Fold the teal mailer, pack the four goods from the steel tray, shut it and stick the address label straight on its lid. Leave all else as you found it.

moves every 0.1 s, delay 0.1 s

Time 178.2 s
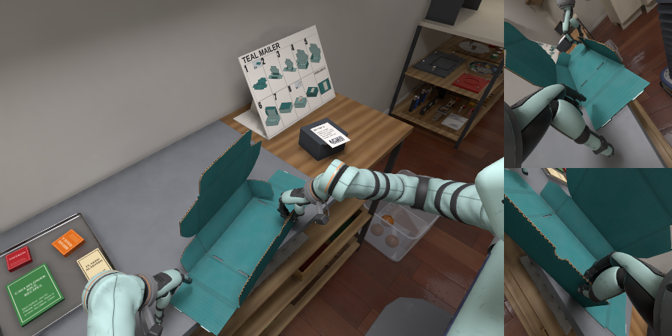C543 R524667380502600499414502551003t513532603i517549604m503547604e609653389 L458670326499600501451500413061t513510603i513411604m505464563e467636240

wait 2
Li501500500m500500503
Li503500500m499499517
Li504500500m498476537
Li504498500m499454538
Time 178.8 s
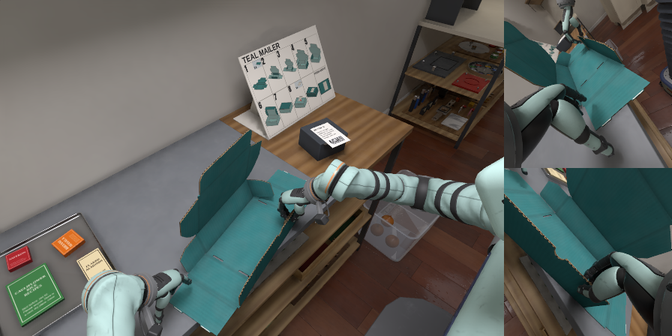C543 R524667380502600499414502551003t513532603i517549604m503547604e609653389 L458670326499600501451500413059t513510603i514413605m504464573e467636240

Lm499455524
Lm500468507
Lm500484500
hold
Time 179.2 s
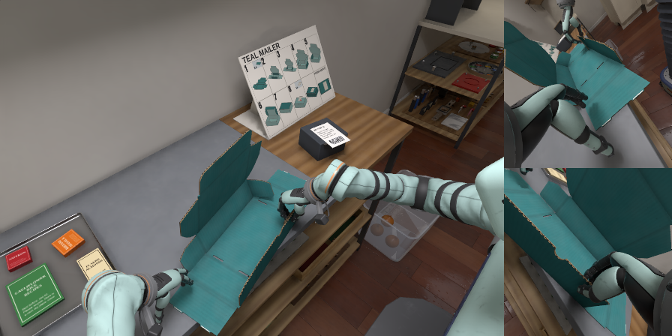C543 R524667380502600499414502551003t513532603i517549604m503547604e609653389 L458670326499600501451500413081t513510603i518411604m503416606e467636240

hold
hold
hold
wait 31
L489500509500505500500
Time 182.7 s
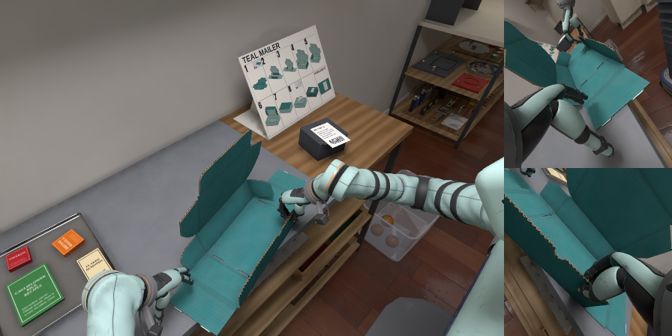C543 R524667380502600499414502551003t513532603i517549604m503547604e609653389 L458670326499600501451500413081t513511603i518411604m503411606e467636240

L476501517500509500500
L472502519500510500500
L474502519500509500500
R501503499 L480502523500508501500
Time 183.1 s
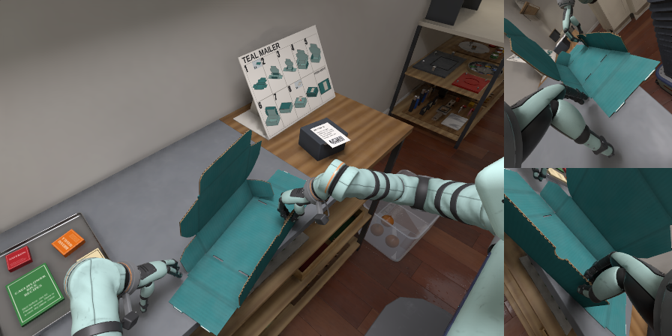C543 R524667380502600499414502551003t513532603i517549604m503547604e609653389 L446671334501600500440501420081t513511603i518411604m503411606e466634255

L488502528500507501500
L503501529500505501500
L515500527
L512499516
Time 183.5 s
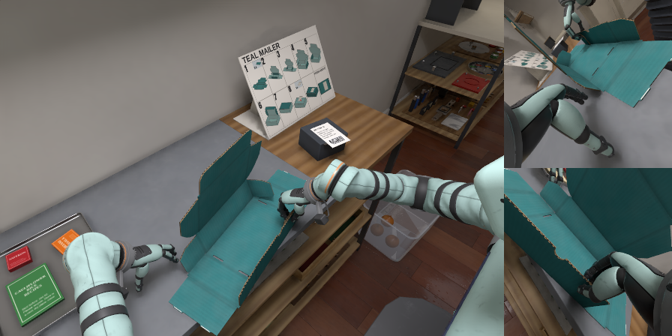C543 R524667380502600499414502551003t513532603i517549604m503547604e609653389 L446672346501600500434501425081t513511603i518411604m503411606e468631270

L505498505500500501500
hold
hold
hold
hold
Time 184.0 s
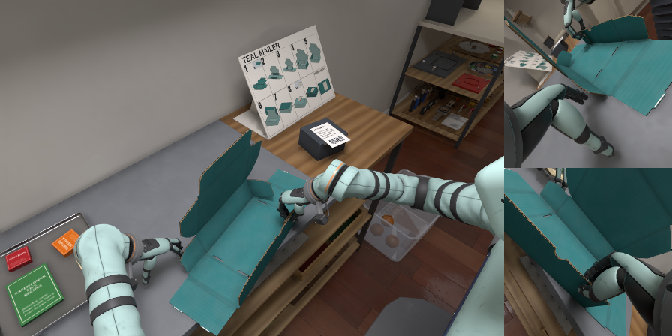C543 R524667380502600499414502551003t513532603i517549604m503547604e609653389 L447672347500600500434500425081t513511603i518411604m503411606e468631271

Rt502525488 L501499500
hold
L501499500
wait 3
L510499493500496500500
L520500486500492500500
L523499484500491500500
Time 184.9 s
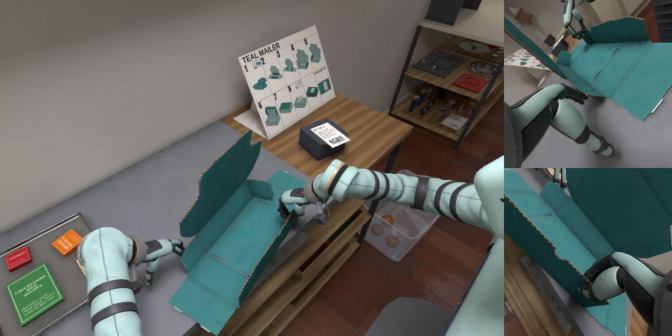C543 R524667380502600499414502551003t513532603i517549604m503547604e609653389 L451672345499600500438500421081t513511603i518411604m503411606e468634264

L523498486500491500500
L525498489501488500500
L528499492501485501500
L530499496501483502500i501500500
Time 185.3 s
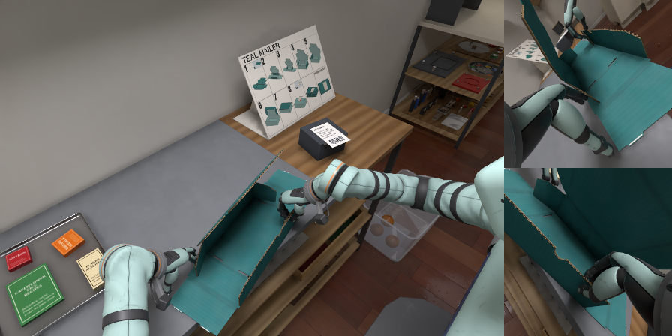C543 R524667380502600499414502551003t513532603i517549604m503547604e609653389 L462672340497600501454500411081t513511603i517412604m503411605e467638251

L531498500502483502500e505510486
L529498504502483502500i501499500
L526499507501483502500i501498499
L523499512501486503500
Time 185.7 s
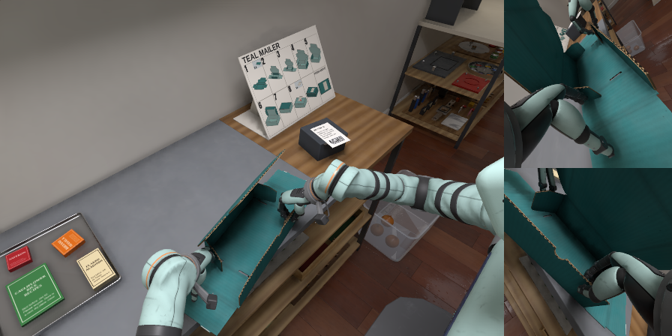C543 R524667380502600499414502551003t513532603i517549604m503547604e609652389 L474672341493600502480500402081t513511603i517412605m503411606e469641247

L519499516501490504500i501498499
L514499516500493504500i500498499
L510499515500494504500
L507499514501495504500m501498499
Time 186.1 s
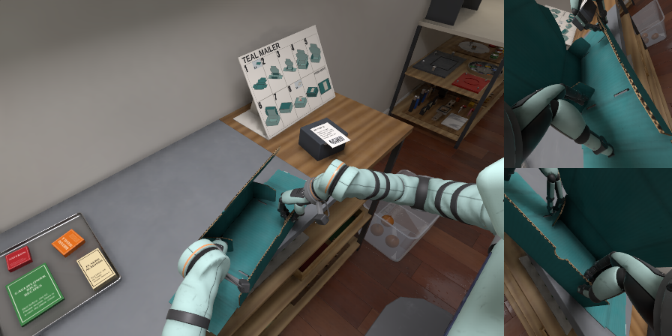C543 R524667380502600499414502551003t513532603i517549604m503547604e609652389 L480672348487599501493500400081t513510603i518414605m503412606e471643255

L505499512501495503500
L503499510500495503500m500497499
L502499511500497503500
L504497513500503502500
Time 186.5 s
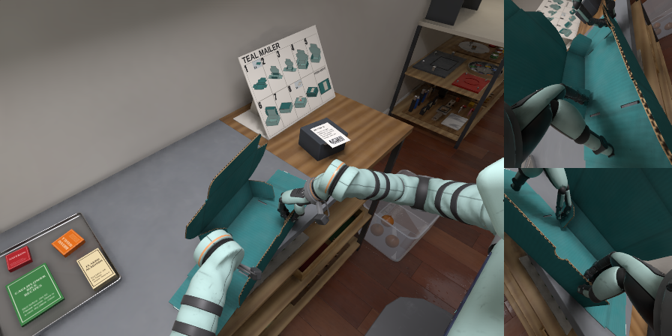C543 R524667380502600499414502551003t513532603i517549604m503547604e609652389 L481672353482598501500500400081t513510603i518414605m504410605e472644261

L507494516500510500500
L507490520498515500500
L506488522497517501500
L504492514498511501500
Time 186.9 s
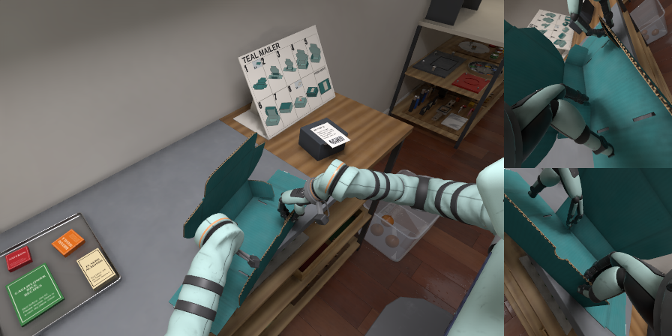C543 R524667380502600499414502551003t513532603i517549604m503547604e609652389 L484669361482598501480497402081t513510603i518414605m504409605e472640270

L502496504m500501500
hold
hold
hold
